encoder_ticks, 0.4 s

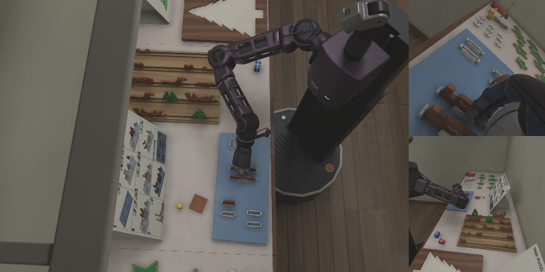R joints 60 36 -84 115 40 -57 40, 450 10 50, 3 3 -100, 70 71 4, 19, tips 12 23 104, 20 55 106, 5 55 105, -9 34 53, -18 34 48. Torso joints 659. Base. Camera 843 269 1485, -23 -29 -93, -80 60 0
2734,2457,1095,3352,2498,1399,2497,19,12,23,104,20,55,106,5,55,105,-9,34,53,-18,34,48,659,0,0,2048

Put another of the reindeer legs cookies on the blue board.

2742,2605,1110,3490,2524,1391,2472,19,12,24,105,20,55,106,5,55,105,-9,34,55,-18,34,49,659,0,0,2048
